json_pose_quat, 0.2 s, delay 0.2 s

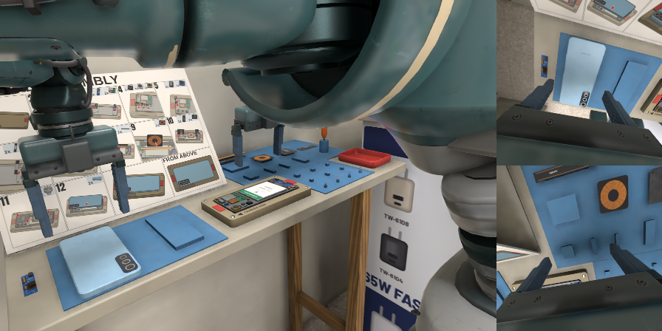R 469 -60 51, 10 0 -100, 2 -100 0, 110. L 362 341 74, 0 0 -100, 1 -100 0, 92. Base. Camera -116 395 271, 77 -56 -31, -60 -80 -6
{"right": {"position": [0.469, -0.060, 0.051], "rotation": [0.002, -0.999, -0.008, -0.048], "gripper": 0.110}, "left": {"position": [0.362, 0.341, 0.074], "rotation": [0.002, -1.000, -0.003, -0.001], "gripper": 0.092}, "base": [0.000, 0.000, 0.000]}

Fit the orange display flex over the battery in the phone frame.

{"right": {"position": [0.515, -0.074, 0.049], "rotation": [0.002, -0.997, -0.007, -0.077]}}
